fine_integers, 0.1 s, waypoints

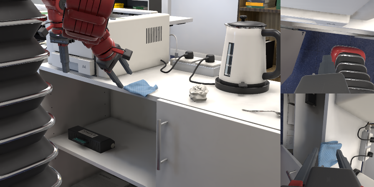R 390 58 848, 67 16 -73, 74 0 68, 46. L 336 300 848, 9 2 -100, 21 -98 0, 0. Camera -491 -834 1180, 70 65 -29, 68 -73 0
39024,5798,84757,17732,18918,8639,4617,33599,29989,84837,-31116,-3295,-1360,0

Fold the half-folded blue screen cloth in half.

38783,6354,83404,16876,17956,8503,4617,33640,30020,84837,-31122,-3250,-1513,0
